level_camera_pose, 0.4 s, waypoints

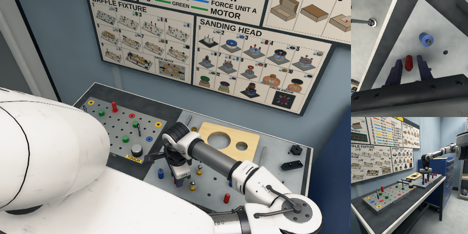R 1 840 488, 0 100 0, -37 0 93, 34. Base. Camera 887, 0 74 67, 100 0 0
R500710372500600500463500593034 B500500500

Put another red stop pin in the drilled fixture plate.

R500710372500600500462500593006
